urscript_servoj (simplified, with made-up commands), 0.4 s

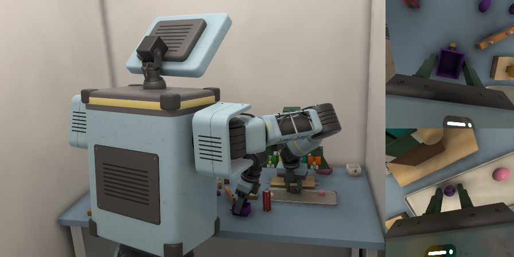R joints 96 33 -123 84 -101 47 -128, 537 -228 20, 26 3 -97, 12 -99 0, 34. L joints 80 -18 -105 71 -100 94 9, 305 -109 30, -4 31 -95, 99 12 0, 62. Torso joints 517. Base. Camera -937 -794 765, 78 55 -28, 55 -83 -8
right: servoj([1.6838, 0.5797, -2.1418, 1.4673, -1.7653, 0.8176, -2.2308])
right: rq_move(175)
left: servoj([1.4009, -0.3069, -1.8366, 1.2401, -1.7377, 1.6328, 0.1597])
left: rq_move(111)
set_torso([0.517])
set_base([0.000, 0.000, 0.0000])

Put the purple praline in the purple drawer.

right: servoj([1.6846, 0.5769, -2.1428, 1.4660, -1.7658, 0.8204, -2.2296])
right: rq_move(182)
set_base([0.000, 0.000, 0.0001])
